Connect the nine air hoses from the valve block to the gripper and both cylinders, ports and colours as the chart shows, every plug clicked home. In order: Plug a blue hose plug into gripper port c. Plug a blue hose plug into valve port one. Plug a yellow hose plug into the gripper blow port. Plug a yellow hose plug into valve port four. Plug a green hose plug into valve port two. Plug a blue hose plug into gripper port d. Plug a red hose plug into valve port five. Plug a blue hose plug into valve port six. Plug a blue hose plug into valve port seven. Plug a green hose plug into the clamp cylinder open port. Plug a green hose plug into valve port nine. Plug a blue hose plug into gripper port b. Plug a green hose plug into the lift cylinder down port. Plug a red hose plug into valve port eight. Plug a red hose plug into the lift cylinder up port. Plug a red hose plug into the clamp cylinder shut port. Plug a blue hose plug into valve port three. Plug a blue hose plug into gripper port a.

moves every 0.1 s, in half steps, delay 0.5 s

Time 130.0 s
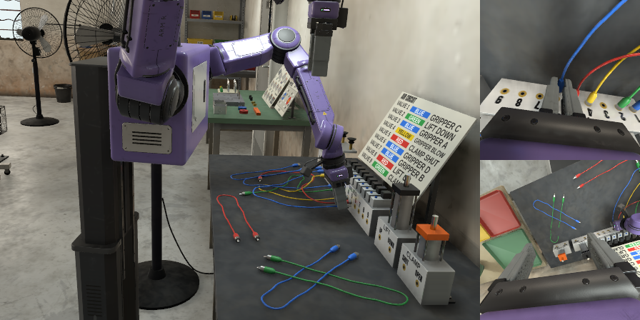C518 R539525474499600501508499600094e472476425 L582629551529596501492502600012e535519603

L504500499
L503500500
L506500501
hold
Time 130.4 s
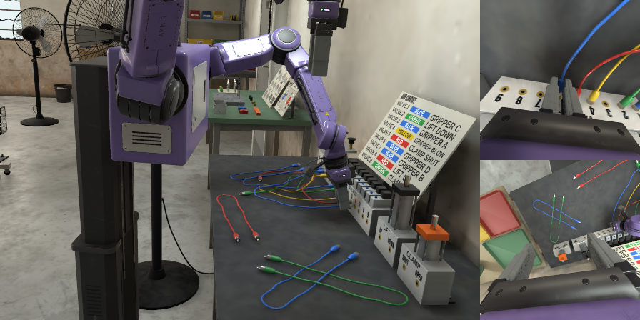C518 R539525474499600501508499600094e472476425 L583629551528596501492502600012e535519603

L506498501
L507498500
hold
L510498500
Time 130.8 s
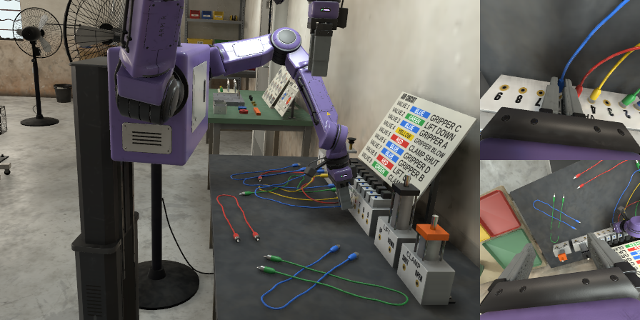C518 R539525474499600501508499600094e472476425 L584629551528596501492502600012e535520603

L510498500
L512498499
L512498499
L513498500
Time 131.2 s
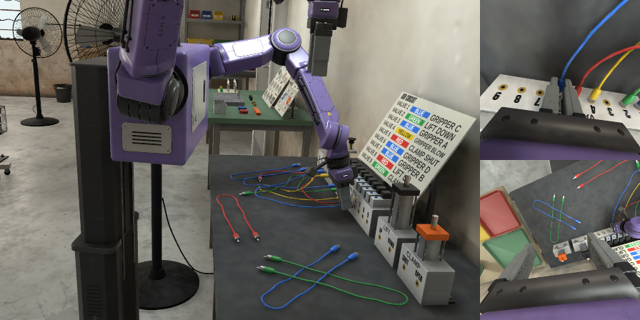C518 R539525475499600501508499600094e472476425 L585629551528596501492501600012e535520603

L513498500
L514498499
L516498501
L517498500e501506504
